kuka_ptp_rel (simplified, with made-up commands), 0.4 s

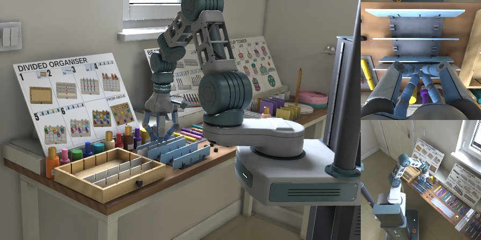R joints 2 64 24 117 0 39 -65, 369 -321 65, 0 0 -100, 100 -1 0, 16, tips 0 -17 157, 18 0 157, 0 18 158, -18 0 157. Torso joints 589. Base. Camera 512 1222 589, -13 -95 -29, -99 12 5

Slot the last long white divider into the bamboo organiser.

PTP_REL {A1 0.98, A2 0.20, A3 3.11, A4 0.25, A5 0.03, A6 -3.38, A7 -1.21}
GRIP(16.9)
